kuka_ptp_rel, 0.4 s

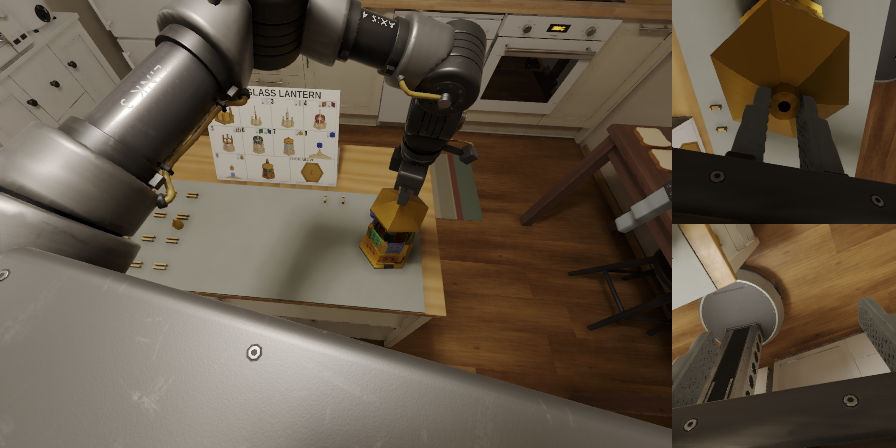R joints -26 135 30 127 -60 28 157, 404 -378 433, 0 0 -100, 0 -100 0, 110. L joints 102 -7 -110 83 -71 14 -96, 502 -34 271, 0 0 -100, -99 11 0, 22. Torso joints 871. Base. Head 15 59. Camera 116 17 750, 49 13 -86, 26 -97 0

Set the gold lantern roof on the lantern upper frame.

L: PTP_REL {A1 -0.74, A2 0.34, A3 -0.29, A4 0.48, A5 0.78, A6 -0.98, A7 -0.27}
L: GRIP(1.0)
